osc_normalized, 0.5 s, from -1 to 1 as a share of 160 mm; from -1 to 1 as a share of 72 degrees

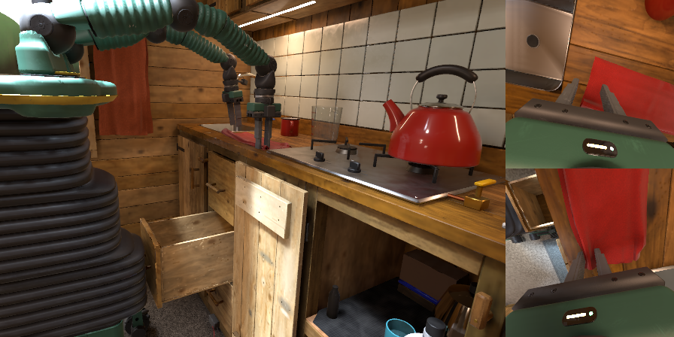R 653 -168 934, 0 0 -100, 100 9 0, 24. L 701 195 970, 16 1 -99, 9 -100 0, 50. Base. Camera 164 -1095 1117, 43 87 -25, 90 -43 4

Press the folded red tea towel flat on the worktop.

[-0.024, -0.004, -0.003, 0.000, 0.000, 0.000, 0.57, 0.000, 0.000, 0.000, 0.000, 0.000, 0.000, 0.08, 0.000, 0.000, 0.000]
